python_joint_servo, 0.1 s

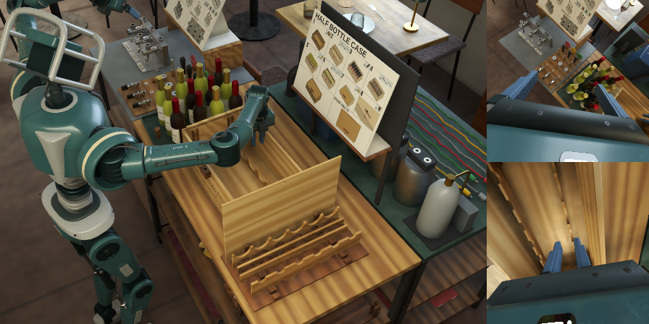R joints 92 37 -98 69 -86 84 -44, 573 -259 192, 0 0 -100, 97 -25 0, 24. L joints 142 57 -98 114 91 -101 -109, 431 283 528, 61 22 -76, 34 -94 0, 110. Torso joints 509. Base. Camera -373 -1235 1483, 47 52 -72, 74 -67 0
right.servo_j([1.607, 0.644, -1.716, 1.209, -1.499, 1.464, -0.760])
right.gripper.move(0.024)
left.servo_j([2.477, 0.992, -1.702, 1.987, 1.590, -1.768, -1.895])
left.gripper.move(0.110)
torso.move(0.509)
base.move(0.000, 0.000, 0.000)

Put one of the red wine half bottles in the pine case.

right.servo_j([1.606, 0.641, -1.717, 1.205, -1.499, 1.464, -0.762])
left.servo_j([2.475, 0.992, -1.703, 1.985, 1.589, -1.766, -1.896])
base.move(0.006, 0.026, -0.033)
